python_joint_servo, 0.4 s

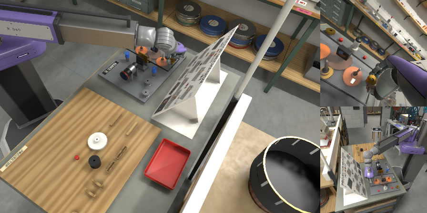R joints -51 87 243 33 -68 -63, 461 662 65, 0 0 -100, -29 96 0, 21, tips 15 29 121, 23 64 123, 6 65 122, -9 29 72, -16 30 62. Torso joints 662. Base. Camera 1033 111 842, -42 37 -83, 59 80 6
arm.servo_j([-0.885, 1.523, 0.243, 0.568, -1.188, -1.107])
arm.gripper.move(0.021)
arm.move_thumb(0.015, 0.029, 0.121)
arm.move_index(0.023, 0.064, 0.123)
arm.move_middle(0.006, 0.065, 0.122)
arm.move_ring(-0.009, 0.029, 0.072)
arm.move_little(-0.016, 0.030, 0.062)
torso.move(0.662)
base.move(0.000, 0.000, 0.000)

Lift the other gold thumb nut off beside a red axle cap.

arm.servo_j([-0.874, 1.528, 0.267, 0.621, -1.333, -1.321])
arm.gripper.move(0.006)
arm.move_thumb(0.016, 0.041, 0.118)
arm.move_index(0.022, 0.056, 0.121)
arm.move_middle(0.006, 0.061, 0.120)
arm.move_ring(-0.008, 0.028, 0.066)
arm.move_little(-0.016, 0.030, 0.059)
